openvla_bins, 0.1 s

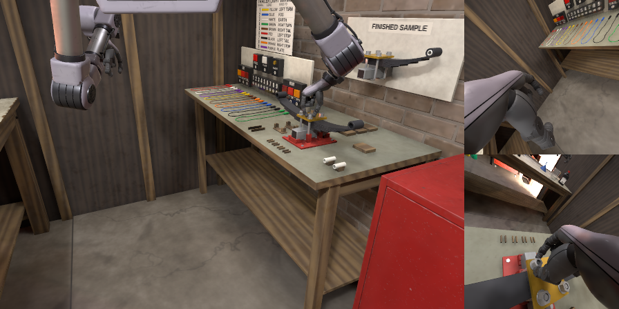R 309 -162 1234, 1 92 40, -96 -10 24, 4, tips 14 32 124, 22 60 125, 5 44 68, -11 40 60, -27 38 55. L -449 -308 1188, 1 91 42, 0 42 -91, 38, tips 15 -10 115, 24 -82 117, 5 -43 74, -11 -40 66, -27 -38 59. Base. Camera 1353, -1 -91 -41

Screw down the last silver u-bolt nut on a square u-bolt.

129 128 127 128 166 145 0 128 128 128 128 127 128 128 128 128 128 128 127 128 128 128 128 128 128 128 128 128 100 128 128 128 128 128 128 128 128 128 128 128 128 128 128 128 128 128 128
